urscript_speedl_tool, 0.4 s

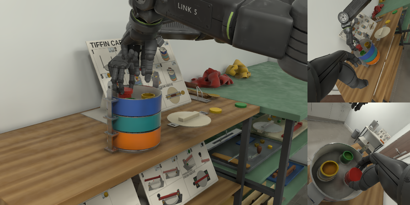R -75 257 963, 3 100 -6, -50 -3 -86, 40, tips 14 11 105, 20 63 106, 5 64 105, -8 36 47, -18 36 43. L -16 160 726, 0 100 0, 29 0 -96, 46, tips 13 -10 105, 20 -69 105, 6 -69 105, -8 -34 56, -18 -33 50. Base. Camera 414, 1 29 96, 100 -3 0

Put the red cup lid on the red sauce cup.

speedl(in_tool([-0.001, 0.003, 0.002, 0.00, 0.00, 0.00]), a=5) # right
rq_move(176) # right
set_thumb([0.000, 0.000, 0.000]) # right
set_index([0.000, 0.000, 0.000]) # right
set_middle([0.000, 0.000, 0.000]) # right
set_ring([0.000, 0.000, 0.000]) # right
set_little([0.000, 0.000, 0.000]) # right
speedl(in_tool([0.000, 0.000, 0.000, 0.00, 0.00, 0.00]), a=5) # left
rq_move(109) # left
set_thumb([0.000, 0.000, 0.000]) # left
set_index([0.000, 0.000, 0.000]) # left
set_middle([0.000, 0.000, 0.000]) # left
set_ring([0.000, 0.000, 0.000]) # left
set_little([0.000, 0.000, 0.000]) # left
set_base([0.000, 0.000, 0.000])
